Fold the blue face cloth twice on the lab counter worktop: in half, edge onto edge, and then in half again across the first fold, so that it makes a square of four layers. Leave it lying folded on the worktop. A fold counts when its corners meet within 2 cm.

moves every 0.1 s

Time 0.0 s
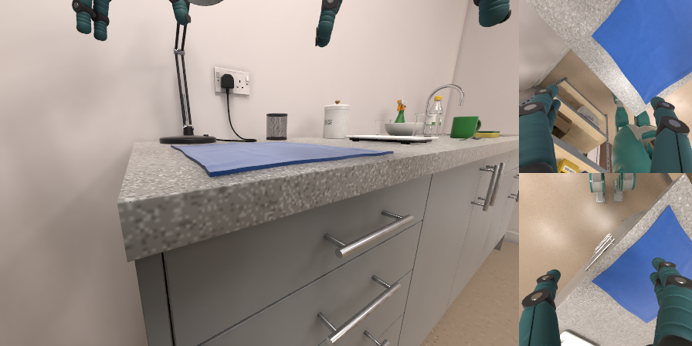C513 R537473305500600500403500523126t500425646i512574647m488574647e597448279 L457462326501600500597499477126t500575645i512426647m488426647e397439299

Rt500501500i500499500m500499500 Lt500499500i500501500m500501500
R500501501500498500500t500509500i500491500m500491500 L500501499500498500500t500491500i500509500m500509500
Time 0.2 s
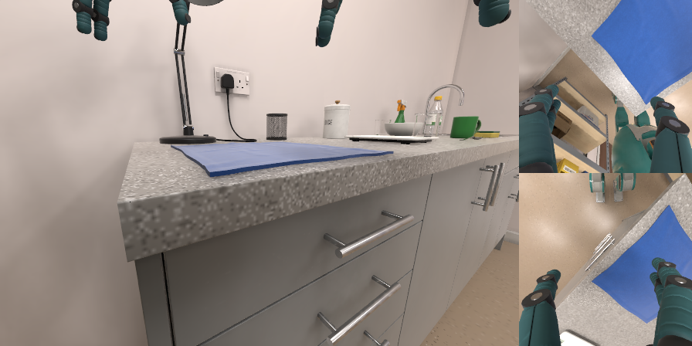C513 R537473305500600500403500523126t500426646i512573647m488573647e597448279 L457462326501600500597499477126t500574646i512427647m488427647e397439299

R501501502500494500500t500512500i500488500m500488500e500497499 L501502497500494500500t500488500i500512500m500512500
R502503503500489500500t500511500i500489500m500489500e503494497 L503505495500489500500t500489500i500511500m500511500e496494494
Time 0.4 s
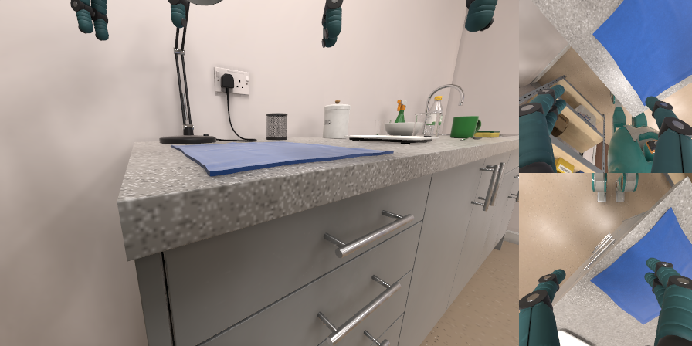C513 R537473306500600499402500519116t500433646i512566647m488566647e597447278 L457462325501600500598499481117t500568646i512434647m488434647e397439298

R503504505500485500500t500508499i500490499m500490499e504493496 L505508491500485500500t500491500i500511500m500511500e496492493
R503505506500483500500t500507500i500489500m500489500e505494495 L505509489500483500500t500493500i500511500m500511500
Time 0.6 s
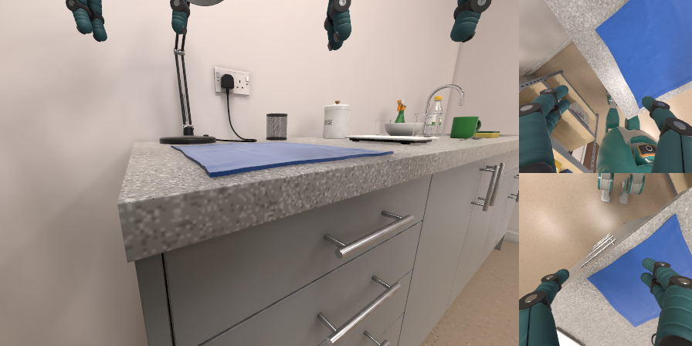C513 R537474307500600499400500505102t500439646i512558647m488558647e598446277 L459465323500600500600500495102t500561646i512441647m488441647e396437297

R503506507500482500500t500506500i500489500m500489500e503494496 L505510489500482500500t500494500i500511500m500511500
R503505507500482500500t500506500i500488500m500488500e503494496 L505510490500482500500t500494500i500511500m500511500
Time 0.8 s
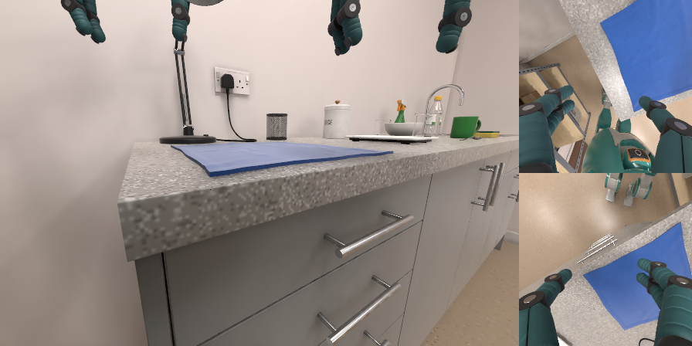C513 R538475308500600499400500494094t500442646i512553647m488553647e599445277 L459466321500600500600500506094t500558646i512447647m488447647e395437296

R503505507501482500500t500507500i500489500m500489500e504493495 L505510489500482500500t500494500i500511500m500511500
R503505506501482500500t500508500i500489500m500489500e503492495 L506509489500482499500t500493500i500511500m500511500
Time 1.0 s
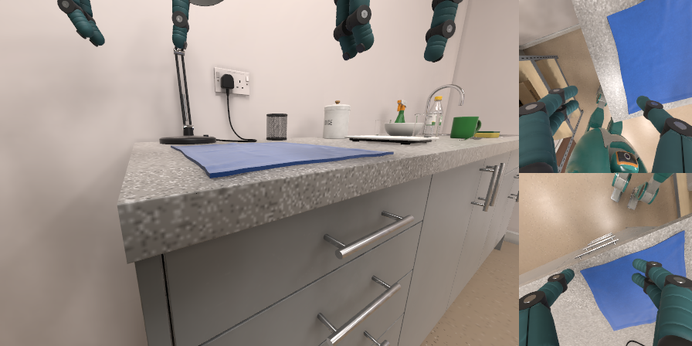C513 R539477310500600500402500480084t500446646i512546647m488546647e600443276 L461469319500600500598500520084t500554646i512453647m488453647e395437296

R503506506500482500500t500508500i500488500m500488500e501494497 L506510489500482500500t500492500i500511500m500511500
R503505507500482500500t500508500i500488500m500488500e501494497 L506510490500483500500t500491500i500512500m500512500
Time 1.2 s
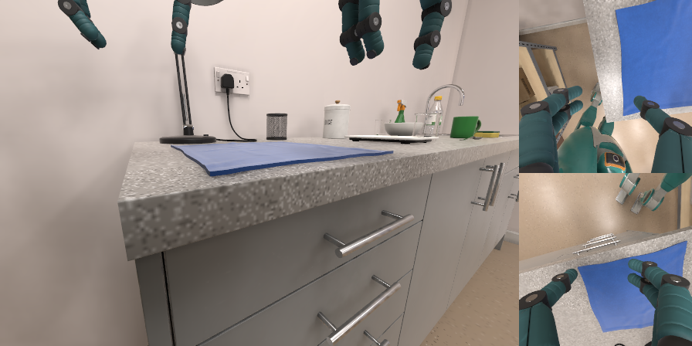C513 R537477313500600500405500468073t500451646i512540647m488540647e598441276 L460470319500600500595500532074t500550646i512459647m488459647e392436299

R504505507500483500500t500509500i500488500m500488500e503493495 L507509490500483500500t500491500i500512500m500512500
R504506506500483500500t500509500i500490500m500490500e502494496 L508510490500482500500t500491500i500512500m500512500
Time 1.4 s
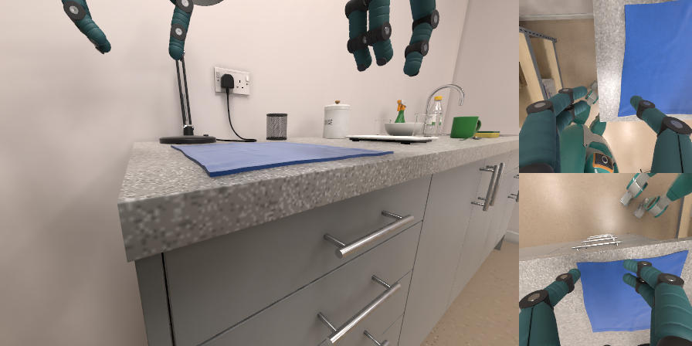C513 R540479312500600500411500455061t500455646i512533647m488533647e600440274 L463473314500600500589500545062t500545646i512466647m488466647e395437296

R503505507500482500500t500509500i500495500m500495500e501497498 L509509491500482500500t500491500i500506500m500506500
R503505507500482500500t500512500i500496500m500496500 L509509492500482499500t500489500i500505500m500505500
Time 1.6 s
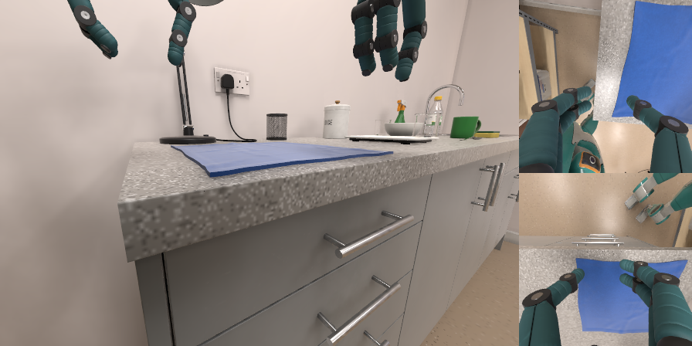C513 R541480314500600500420500440049t500462646i512528647m488528647e600440274 L466476312500600501580500560049t500538646i512472647m488472647e395437296

R503506507500482500500t500512500 L509509492500482499500t500488500
R503506507501482500500t500503499i500495499m500495499 L510509492499483500500t500497499i500504499m500504499
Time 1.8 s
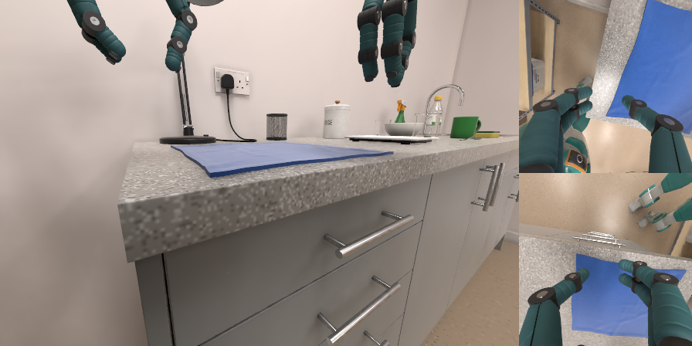C513 R542482316500600500429500429040t500470646i512527647m488527647e600441274 L468478310500600500571499571040t500531646i512474647m488474647e396437297

R503505507501482500500t500510497i500490497m500490497 L511508492499483500500t500489497i500509498m500509498
R503506506500483500500t500504499i500497499m500497499 L511508493500482500500t500496499i500502499m500502499
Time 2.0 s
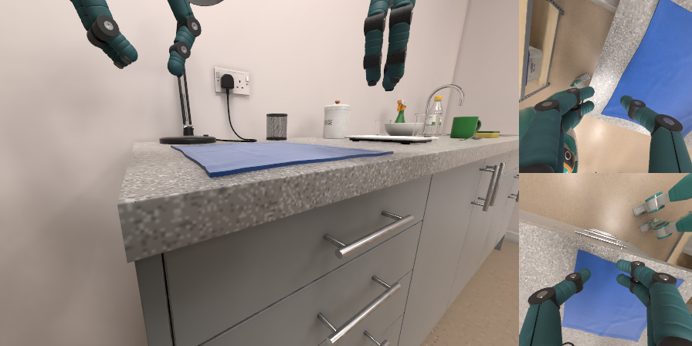C513 R542483317500600500440500420032t500472644i512521645m488521645e601443275 L471480308500600500561500580033t500528645i512478646m488478646e398436298

R503506506500483500500t500503501i500503501m500503501 L511508493500482500500t500497500i500498500m500498500
R503505507500482500500t500499501 L512508494500482500500i500495501m500495501
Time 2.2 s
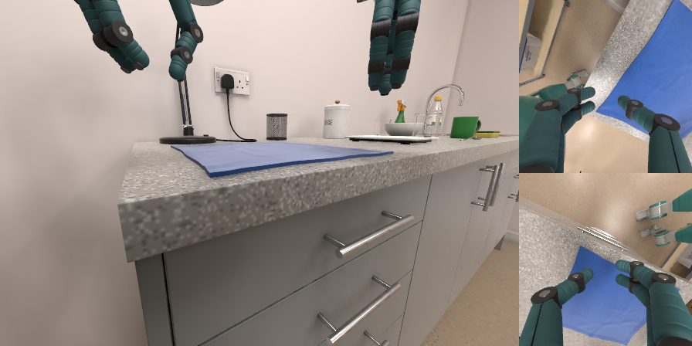C513 R543484319500600500451500413033t500474645i512523646m488523646e601444275 L473481307500600500549500587033t500527645i512477646m488477646e400436299

R503505507500482500500t500499501i500504501m500504501e500503501 L512508494500482500500
R503506507500482500500 L512508494500483500500
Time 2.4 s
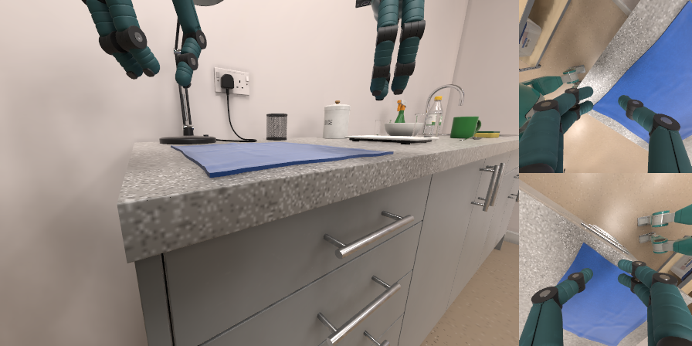C513 R543485320500600500460500408035t500473645i512526647m488526647e600445276 L475483306500600500539500592035t500527645i512475646m488475646e402436300

R503505507501482500500 L512508494500483500500
R503506507500482500500 L513508495500482499500
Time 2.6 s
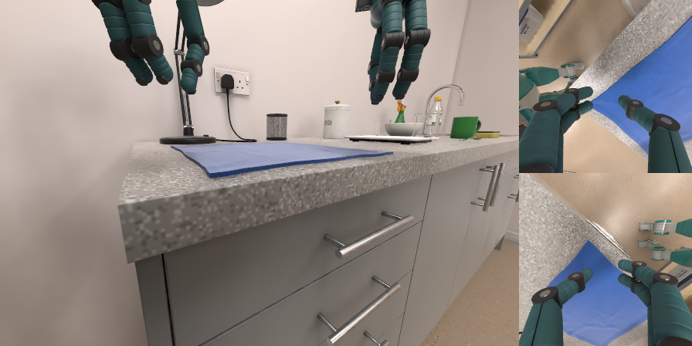C513 R544487322500600500477500403036t500473646i512526647m488526647e600446276 L479485304500600500524500597036t500527645i512474647m488474647e404435302

R503506506500483500500 L513507495500482499500
R503506506500483499500 L513507495500482500500
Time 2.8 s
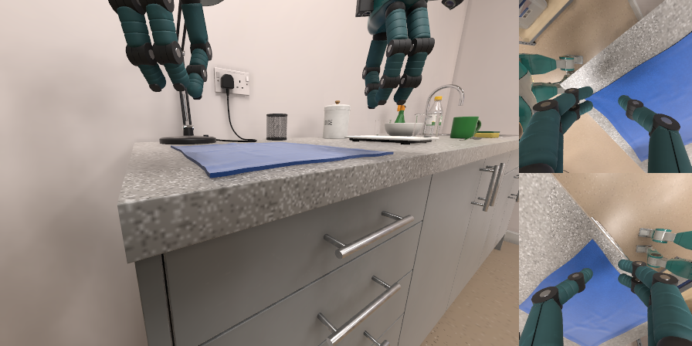C513 R545488323500600500490500400036t500473646i512526647m488526647e600448277 L481487303500600500510500600036t500527645i512474647m488474647e406435303

R503505507501482499500 L513507495500483500500
R503505507500482500500 L512507496500483500500
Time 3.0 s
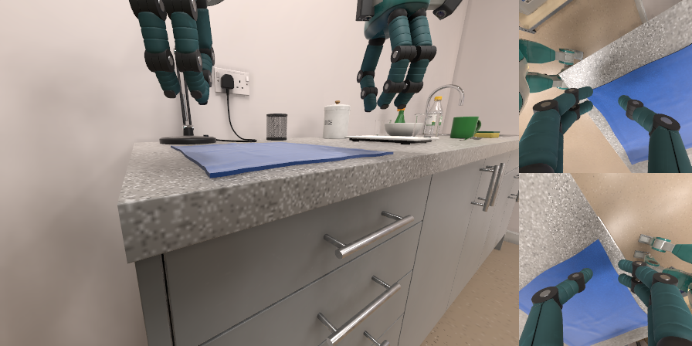C513 R546489324501600500501500400036t500473646i512526647m488526647e600449277 L484488302500600500500500600036t500527645i512474647m488474647e410435304

R503506506500483500500 L512507496500482500500
R504506507500483500500e500502501 L513507495500482500500
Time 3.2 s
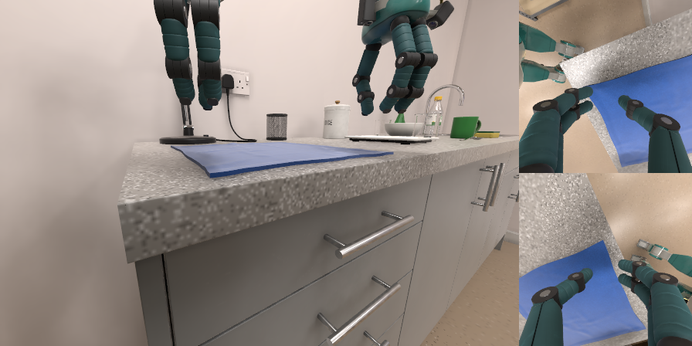C513 R546491326500600500517500402036t500473646i512526647m488526647e600450278 L487490301499600500482500598036t500527645i512474647m488474647e412434305

R504505507500482500500 L513507495500482499500
R503504506500482500500 L512506495500483499500
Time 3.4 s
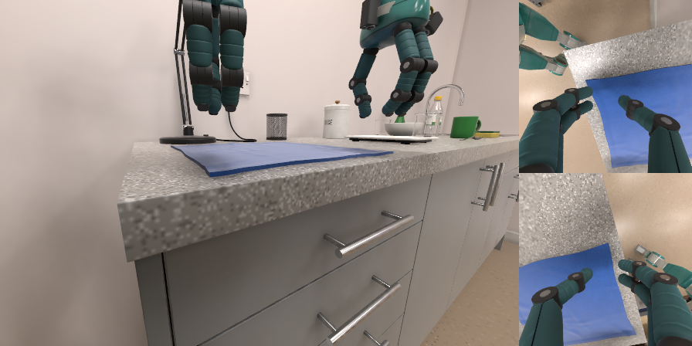C513 R547491327500600500528500404036t500473646i512526647m488526647e600450278 L489491300500600500472500596036t500527645i512474647m488474647e415434307

R501504504500483500500 L509505496500483500500
R501503503501487500500 L506504498500486500500
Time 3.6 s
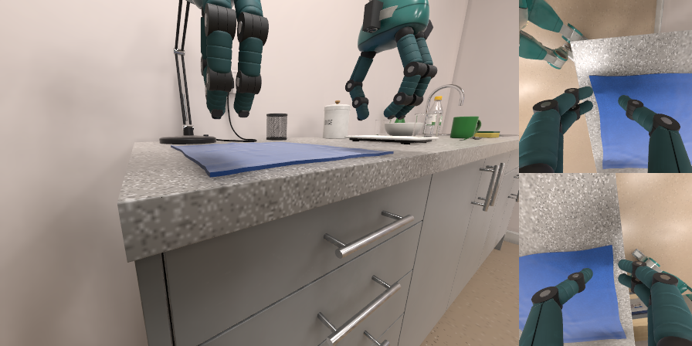C513 R548492329500600500543500409036t500473646i512526647m488526647e599452278 L492492299500600500457500590036t500527645i512474647m488474647e418433307

R501502502501491500500 L504502499500491500500
R501501501500495500500 L502501499
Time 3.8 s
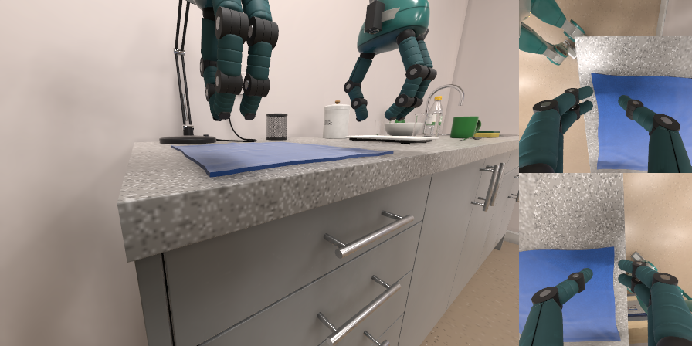C513 R548493329500600500548500412036t500473646i512526647m488526647e600452278 L493493299500600500453500588036t500527645i512474647m488474647e419433308

L501501500500499500500
hold
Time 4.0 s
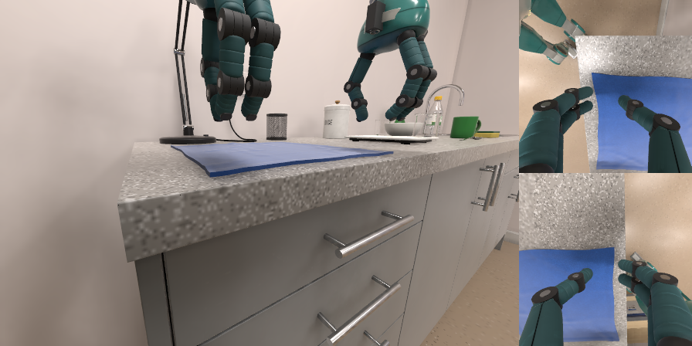C513 R548493329500600500548500412036t500473646i512526647m488526647e599452278 L493493299500600500452500588036t500527645i512474647m488474647e419433308

L500500500
hold
R499507501 L500506498
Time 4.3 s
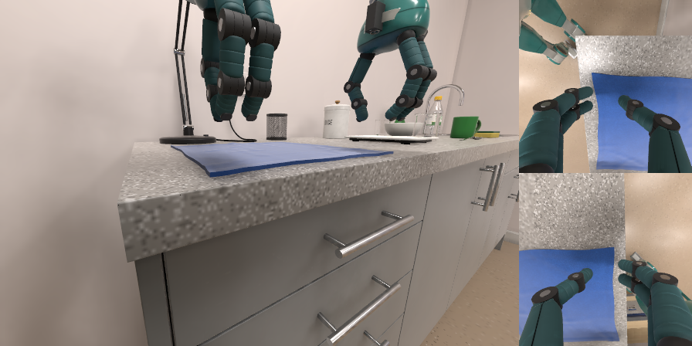C513 R548493329500600500548500412036t500473646i512526647m488526647e599452278 L493493299500600500452500588036t500527645i512474647m488474647e419433308

R499517502 L500516496
R500524502 L500524496e502507504
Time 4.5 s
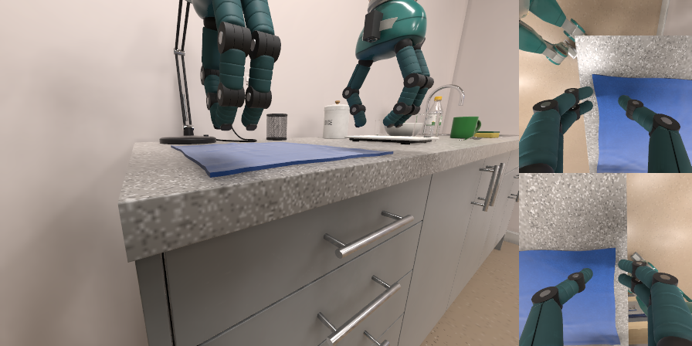C513 R546495331500600500547500412036t500473646i512526647m488526647e597453280 L491495301500600500453500588036t500527645i512474647m488474647e417433312

R500527501500499500500 L500528498500499499500e502509504
R500524500 L500524498e502509504
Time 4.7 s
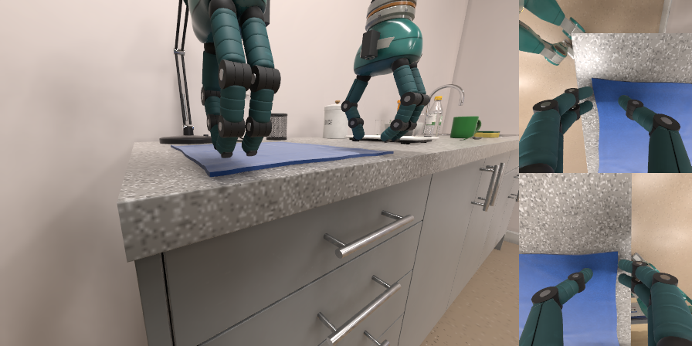C513 R548501330500600500548500412036t500473646i512526647m488526647e600457279 L493501298500600500452500588036t500527645i512474647m488474647e420436309

R500517500 L500516499
R500508500 L500509500
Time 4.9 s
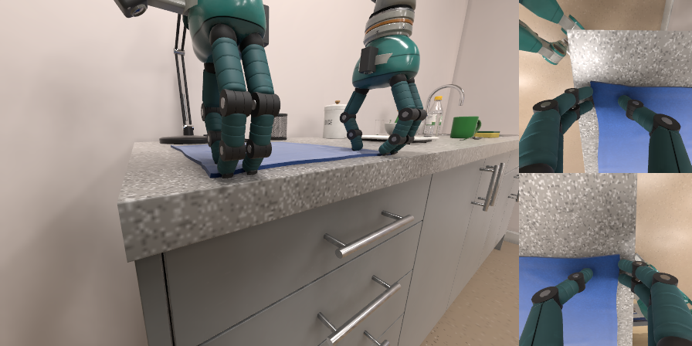C513 R548506330500600500549500413036t500473646i512526647m488526647e601459279 L493505298500600501451500587036t500527645i512474647m488474647e420437310

hold
Lt500500501
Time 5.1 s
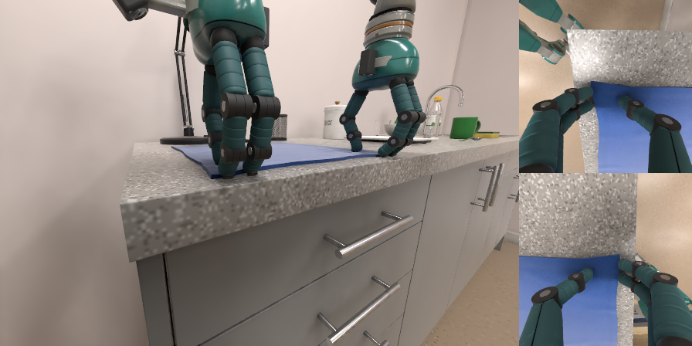C513 R546505332500600501548501412036t500473645i512526647m488526647e599458280 L491504300500600501452499588036t500527645i512475646m488475646e418436313

Lt500499500i500502500m500502500
Ri500499500m500499500 Lt500496499i500504499m500504499
Rt500504500i500495500m500495500 L500506500t500492498i500507498m500507498
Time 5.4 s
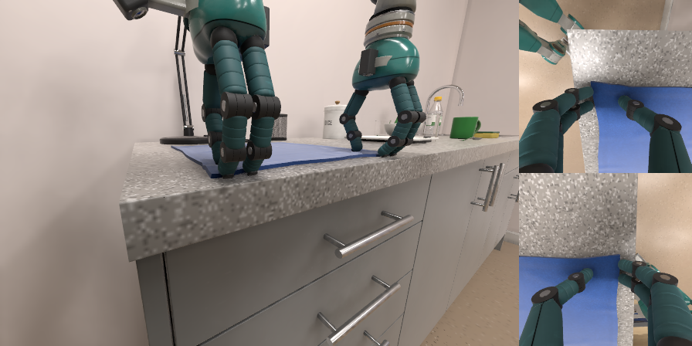C513 R546505332500600501548501412035t500473645i512526647m488526647e599458280 L491504300500600501452499588035t500527644i512475646m488475646e418436313

L500503500t500491498i500508498m500508498
R501502500t500504500i500495500m500495500 L500501500t500492499
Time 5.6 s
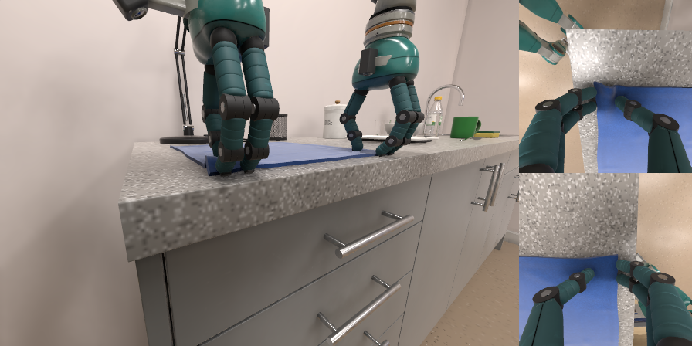C513 R546505332500600501548501412030t500476645i512522647m488522647e599458280 L491504300500600501452499588023t500521643i512481644m488481645e418436313

Rt500504500i500495500m500495500 Lt500494500i500505500m500505500
Rt500504500i500495500m500495500 L500501499499500500500t500495500i500504500m500504500
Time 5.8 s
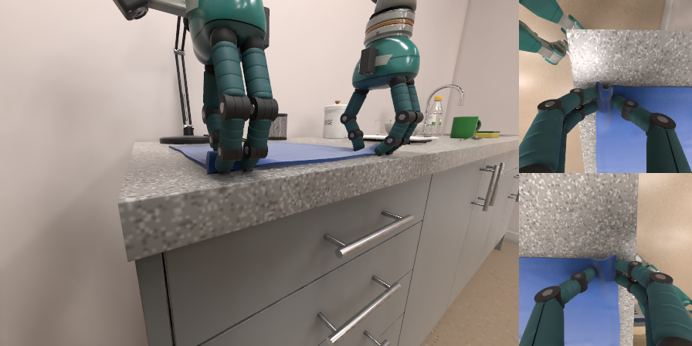C513 R546505332500600501548501412025t500477645i512520647m488520647e599458280 L491504300500600501452499588017t500517642i512483644m488483645e418436313

Rt500504500i500495500m500495500 Lt500496500i500504500m500504500
Rt500504500i500495500m500495500 L500501500t500496500i500504500m500505500
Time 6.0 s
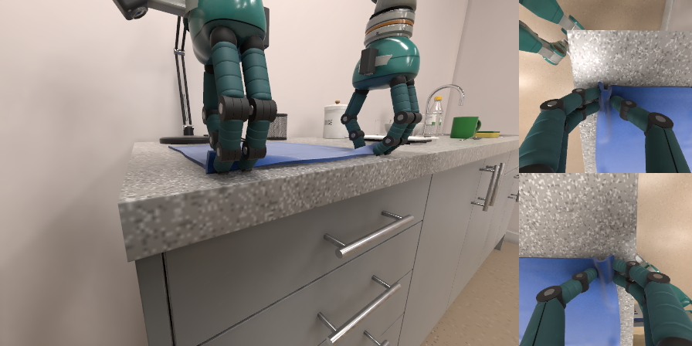C513 R546505332500600501548501412020t500479645i512517647m488517647e599458280 L491504300500600500452500588013t500515642i512485644m488485645e418436313

Rt500504500i500495500m500495500 Lt500496500i500504500
Rt500504500i500495500m500495500 Lt500496500i500504500m500504500
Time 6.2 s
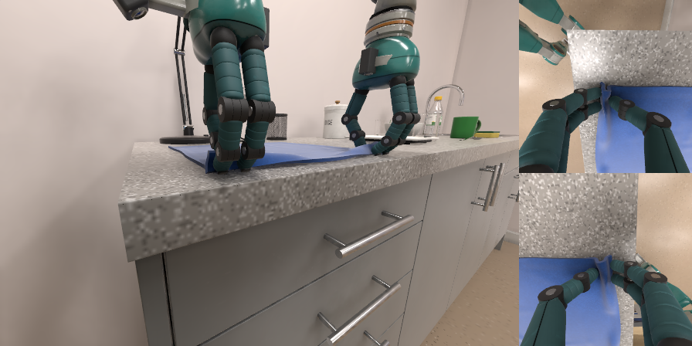C513 R546505332500600501548501412017t500481645i512515647m488515647e599458280 L491504300500600500452500588009t500513642i512487644m488487645e418436313

Rt500504501i500495500m500495500 Lt500496499i500504499m500504499
Rt500504501i500495500m500495500 Lt500496499i500504499m500504499
